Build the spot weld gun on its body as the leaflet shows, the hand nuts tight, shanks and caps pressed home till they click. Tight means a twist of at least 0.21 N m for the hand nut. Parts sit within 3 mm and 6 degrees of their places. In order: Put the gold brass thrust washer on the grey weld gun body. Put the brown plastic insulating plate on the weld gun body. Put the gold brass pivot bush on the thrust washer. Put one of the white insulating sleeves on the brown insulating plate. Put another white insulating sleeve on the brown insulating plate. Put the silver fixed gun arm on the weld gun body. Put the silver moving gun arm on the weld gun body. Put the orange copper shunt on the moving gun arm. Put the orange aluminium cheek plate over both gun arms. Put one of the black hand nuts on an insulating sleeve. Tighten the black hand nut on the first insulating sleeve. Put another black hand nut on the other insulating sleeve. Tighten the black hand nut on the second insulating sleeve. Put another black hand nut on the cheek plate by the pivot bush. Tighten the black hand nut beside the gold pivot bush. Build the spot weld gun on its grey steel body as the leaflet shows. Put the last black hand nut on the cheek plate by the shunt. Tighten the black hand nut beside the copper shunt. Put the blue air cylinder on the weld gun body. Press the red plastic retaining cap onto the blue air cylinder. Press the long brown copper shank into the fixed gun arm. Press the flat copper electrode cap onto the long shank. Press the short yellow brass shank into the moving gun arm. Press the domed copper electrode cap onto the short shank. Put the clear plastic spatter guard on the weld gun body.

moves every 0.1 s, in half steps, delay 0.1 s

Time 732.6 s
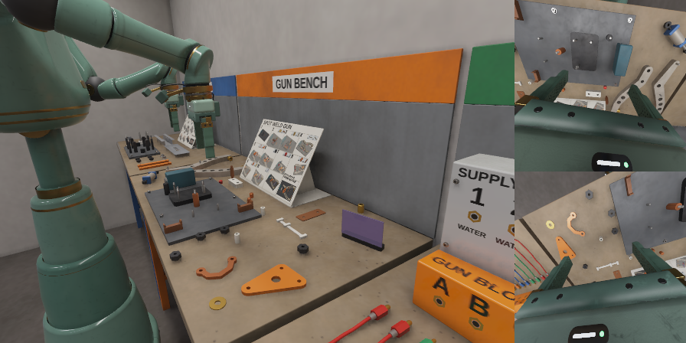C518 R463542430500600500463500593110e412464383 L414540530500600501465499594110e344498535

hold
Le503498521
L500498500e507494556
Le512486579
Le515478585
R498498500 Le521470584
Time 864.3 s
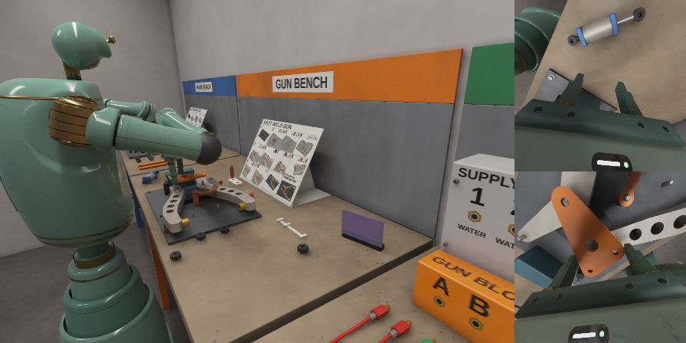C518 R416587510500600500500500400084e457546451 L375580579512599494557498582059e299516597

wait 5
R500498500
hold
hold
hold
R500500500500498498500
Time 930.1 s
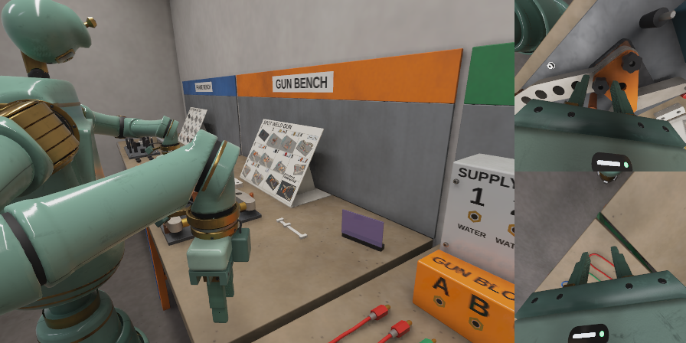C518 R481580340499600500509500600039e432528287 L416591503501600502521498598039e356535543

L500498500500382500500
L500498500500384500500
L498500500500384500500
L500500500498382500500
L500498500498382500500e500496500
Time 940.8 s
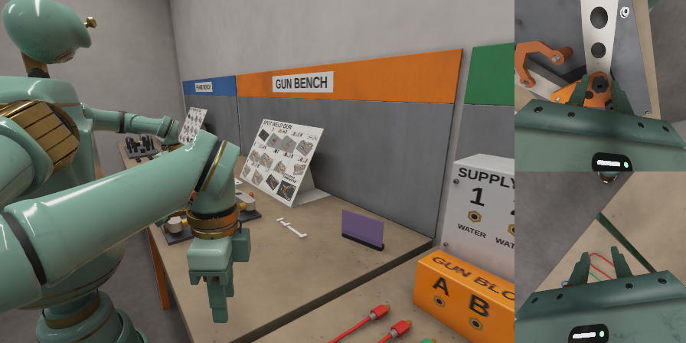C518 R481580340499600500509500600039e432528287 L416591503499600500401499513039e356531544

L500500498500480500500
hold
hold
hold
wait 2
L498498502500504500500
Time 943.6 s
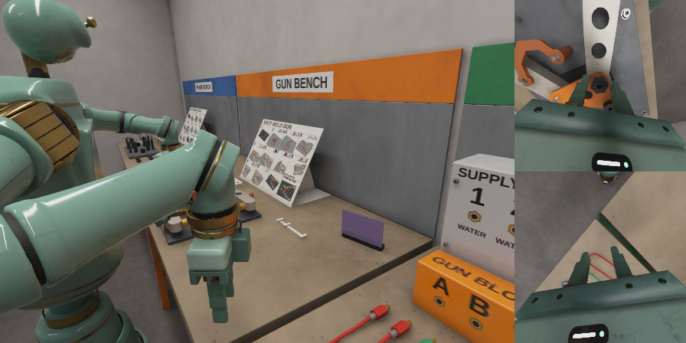C518 R481580340499600500509500600039e432528287 L416591503499600500401499512039e357531544

hold
L500498500
hold
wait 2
L498500500500498500500
L498500500500484500500
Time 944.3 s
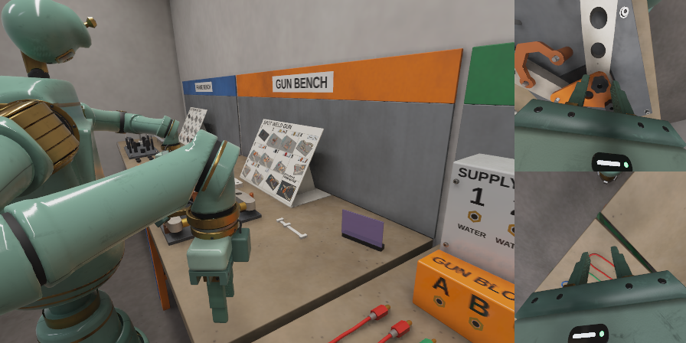C518 R481580340499600500509500600039e432528287 L416591503499600500401499516039e357531544

L498500500500472500500
L500498500500480500500
hold
L500500500500498500500
hold
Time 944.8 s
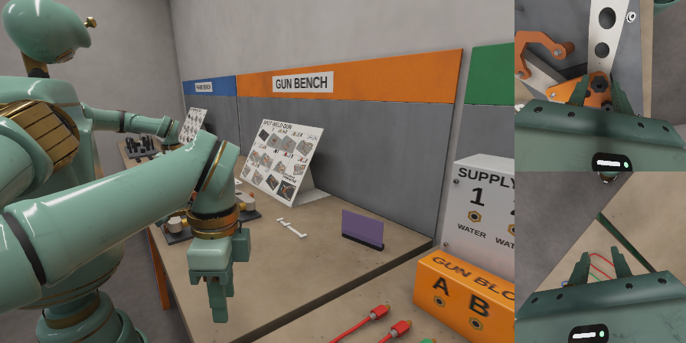C518 R481580340499600500509500600039e432528287 L416591503498600500400498502039e357531544

hold
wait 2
L498498500500504500500
L498498500500508500500
hold
L500500500
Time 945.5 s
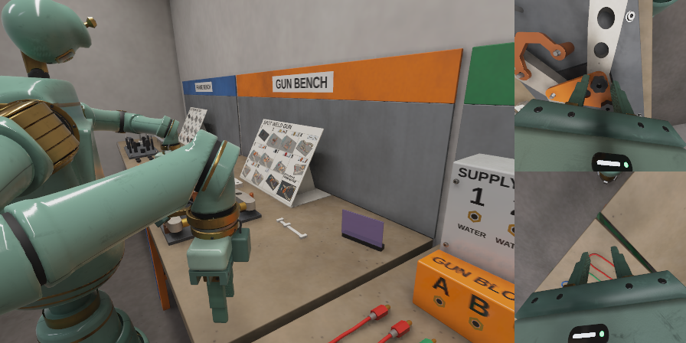C518 R481580340499600500509500600039e432528287 L416590503498600500400498504039e356531544

hold
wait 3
L500500500500504500500
L500500498500508500500
L498498498
L498498500
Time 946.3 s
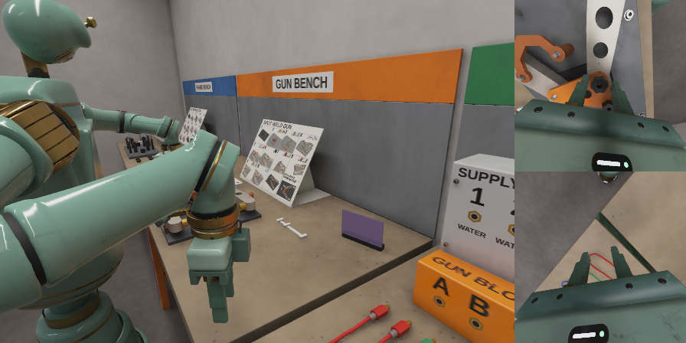C518 R481580340499600500509500600039e432528287 L416591503498600500400498508039e357531544

hold
hold
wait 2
L500500500500504500500
L500500500500508500500
hold
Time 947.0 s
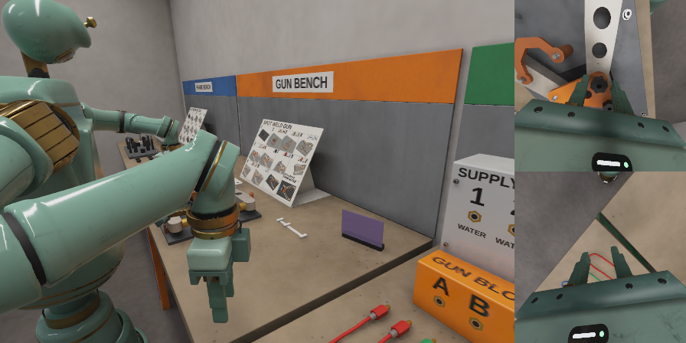C518 R481580340499600500509500600039e432528287 L416591503498600500401498511039e357531544

hold
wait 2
L500500500500504500500
L500500500500508500500
hold
hold
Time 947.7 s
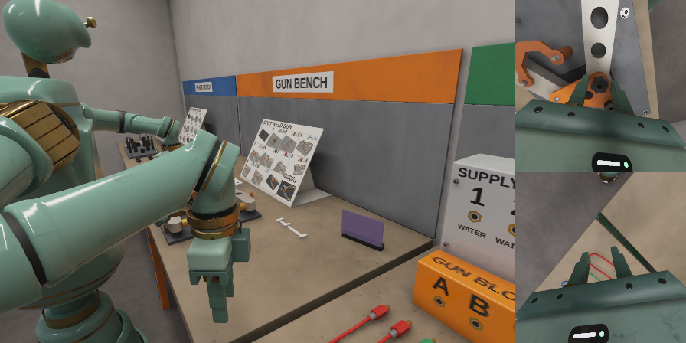C518 R481580340499600500509500600039e432528287 L416591503498600500401498515039e357531544

hold
L500498500500498500500
L500500500500484500500
L500500500500474500500
L500500500500480500500
hold
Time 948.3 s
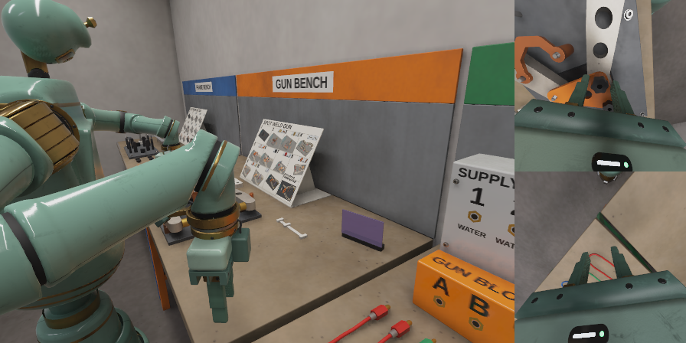C518 R481580340499600500509500600039e432528287 L416591503498600500400498503039e357531544

hold
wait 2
L498498498500504498500
L498498498500506498500
L500500500500504500500
hold
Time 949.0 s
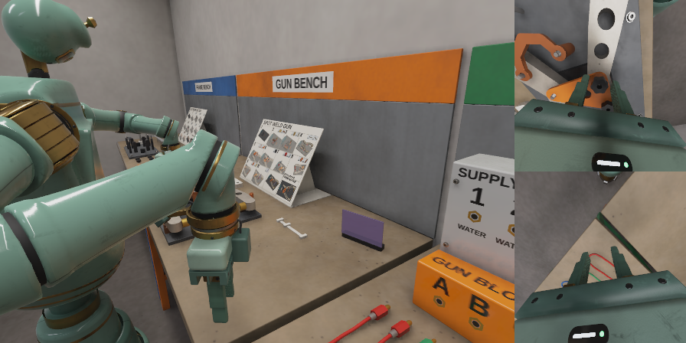C518 R481580340499600500509500600039e432528287 L416591503499600500400499505039e357531544

hold
hold
hold
L498498500500502500500
L500498500500504500500
L500498500500506500500
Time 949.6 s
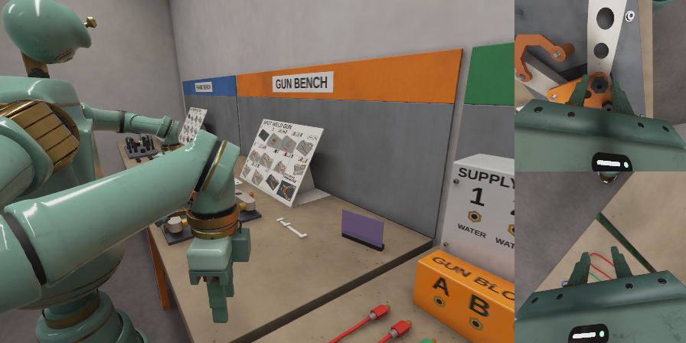C518 R481580340499600500509500600039e432528287 L416591503499600500400499506039e357531544

L500500498500506500500
hold
hold
hold
L498498502500550500460
L498500502500600500500
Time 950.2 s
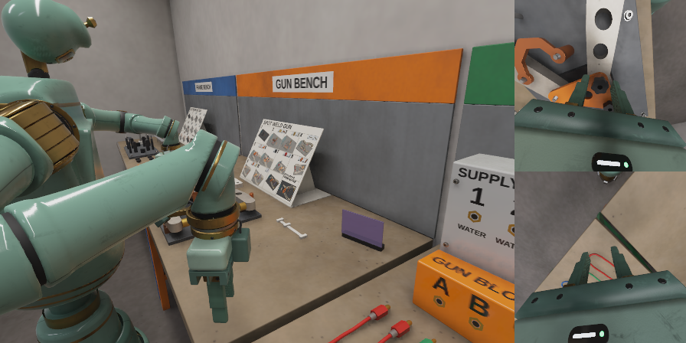C518 R481580340499600500509500600039e432528287 L416591503499600500401499513039e357532544

L498500500500618500500
L498500500500620500500
L498500500500622500500
L498500500500622500500e497518495
L498500500500620500500
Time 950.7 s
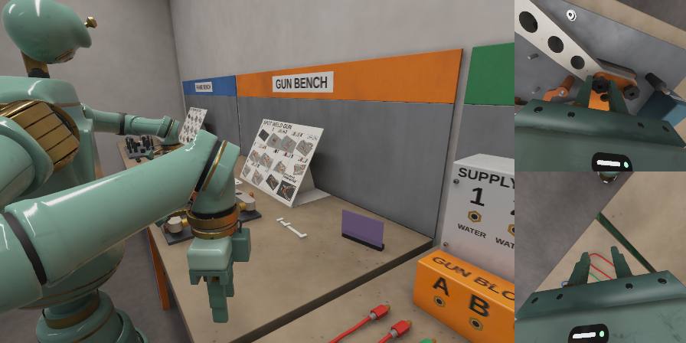C518 R481580340499600500509500600039e432528287 L416591503499600501456499590028e356534543

L498500500500620500500
L498500500500622500500
L498500498500622500500
L498500498500620500500
L498500498500620500500
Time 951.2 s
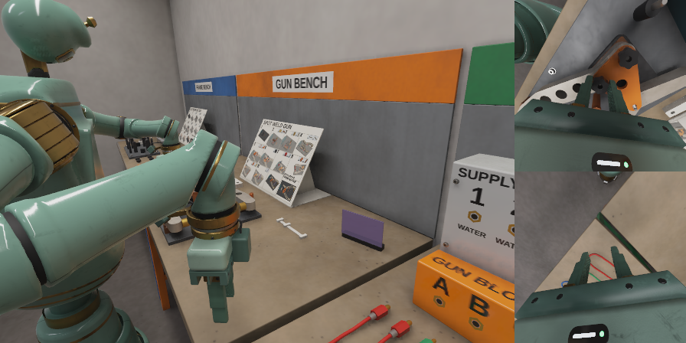C518 R481580340499600500509500600039e432528287 L417591504501600501563498578028e356537542

L498500498500620500500
L498500498500622500500e497520493
L498498498500622500500
L498498498500620500500
L496498497500620500500
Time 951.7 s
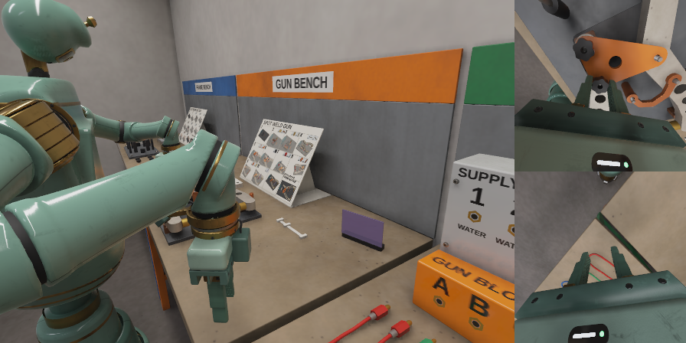C518 R481580340499600500509500600039e432528287 L417591504502600500594498467028e355542541

L496498497500622502500
L496498497500622502500e499522494
L496498497500620500500
L496498499500620500500
L496498499500622500500
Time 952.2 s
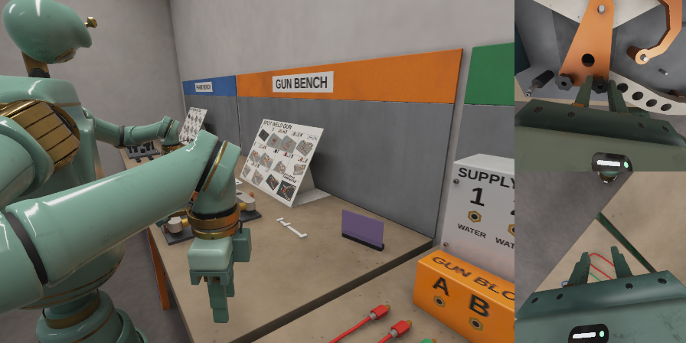C518 R481580340499600500509500600039e432528287 L417591503500600499511499401027e355547539

L496498499500622500500e500524488
L496498499500604500515
L496498499500520500512
L496498499500432500500
L500500500500388500500
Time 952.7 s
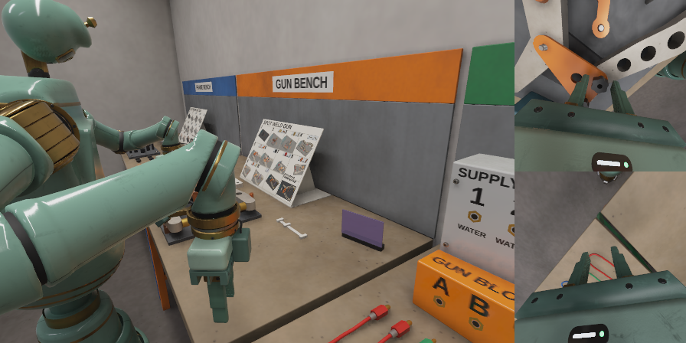C518 R481580340499600500509500600039e432528287 L417591502499600499443499418042e354551538

L502500500500378500500
L500498500500378500500
L498498500500380500500e501486506
L498500500500380500500
L498500500500380500500
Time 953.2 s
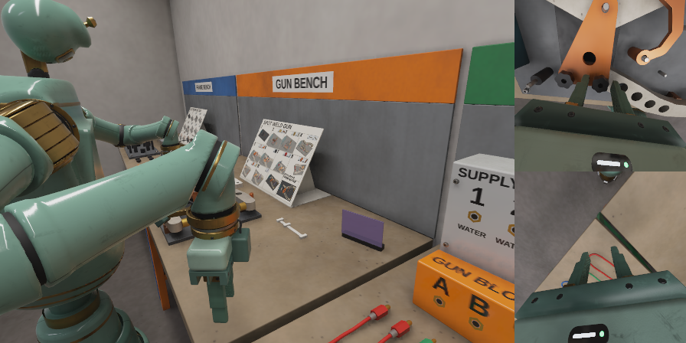C518 R481580340499600500509500600039e432528287 L417591503501600499556499417039e355544540

L500498500500378500500
L500500500500378500500
L500500500500380500500
L500500500498380500500
L500498500498380500500
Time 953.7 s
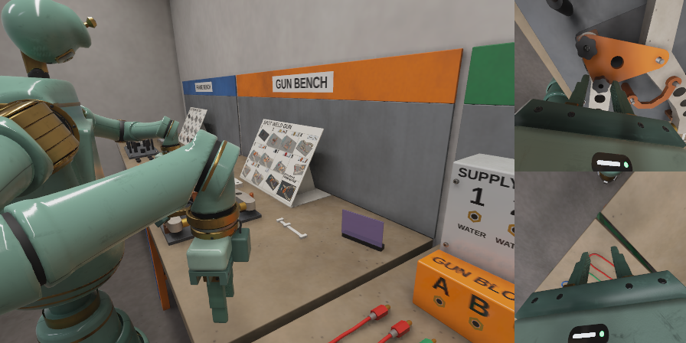C518 R481580340499600500509500600039e432528287 L417591503501600500599499515039e355539542

L498498500500380500500e502492502
L498498500500380500500
L500500500500380500500
L500500500500380500500
L500500500500378500500
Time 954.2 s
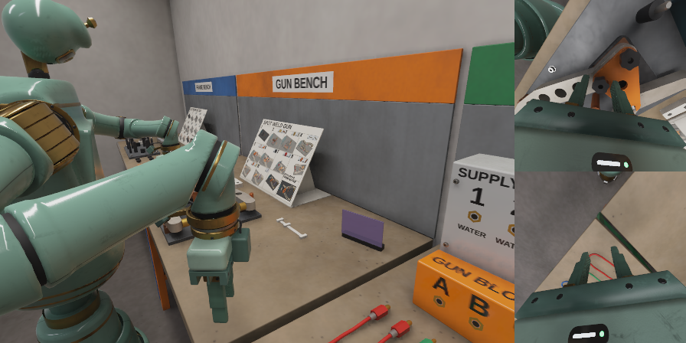C518 R481580340499600500509500600039e432529287 L416591503501600501529498596039e356536543

L500500500500378500500
L500500500500380500500
L498498500500380500500
L498498500498380500500
L498500500498380500500
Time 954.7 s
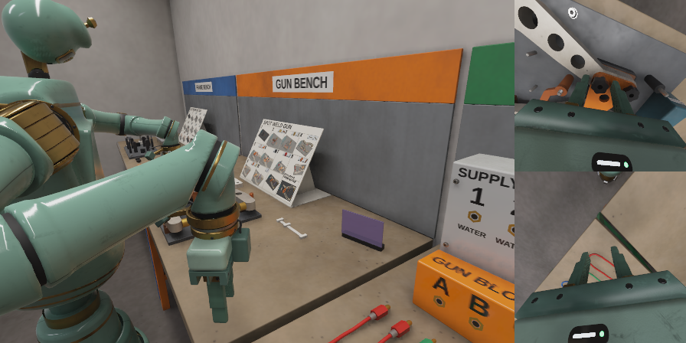C518 R481580340499600500509500600039e432529287 L416591503499600502434498575039e357533543

L498500500500388500500
L500500500500430500500
L500500498500474500500
hold
hold
